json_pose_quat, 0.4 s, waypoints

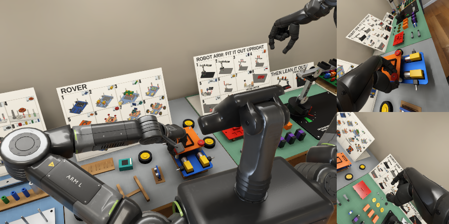R 461 -351 409, 0 0 -100, 91 42 0, 17, tips 15 24 124, 15 69 126, 6 44 74, -10 40 66, -21 40 59. L 379 44 99, 5 -9 -99, -54 84 -10, 23, tips 15 -27 124, 24 -64 126, 6 -65 126, -10 -40 66, -21 -39 59. Base. Camera -156 249 758, 73 -23 -64, -30 -95 0
{"right": {"position": [0.461, -0.351, 0.409], "rotation": [0.001, -0.538, -0.843, -0.001], "gripper": 0.017, "thumb": [0.015, 0.024, 0.124], "index": [0.015, 0.069, 0.126], "middle": [0.006, 0.044, 0.074], "ring": [-0.010, 0.040, 0.066], "little": [-0.021, 0.040, 0.059]}, "left": {"position": [0.379, 0.044, 0.099], "rotation": [0.012, -0.281, 0.958, -0.051], "gripper": 0.023, "thumb": [0.015, -0.027, 0.124], "index": [0.024, -0.064, 0.126], "middle": [0.006, -0.065, 0.126], "ring": [-0.010, -0.040, 0.066], "little": [-0.021, -0.039, 0.059]}, "base": [0.000, 0.000, 0.000]}

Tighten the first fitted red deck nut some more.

{"right": {"position": [0.461, -0.350, 0.409], "gripper": 0.018, "thumb": [0.016, 0.024, 0.125], "index": [0.015, 0.068, 0.125], "little": [-0.021, 0.039, 0.060]}, "left": {"position": [0.380, 0.043, 0.100], "gripper": 0.004, "thumb": [0.015, -0.038, 0.122], "index": [0.023, -0.057, 0.124], "middle": [0.006, -0.060, 0.123], "ring": [-0.010, -0.040, 0.064], "little": [-0.021, -0.039, 0.057]}}
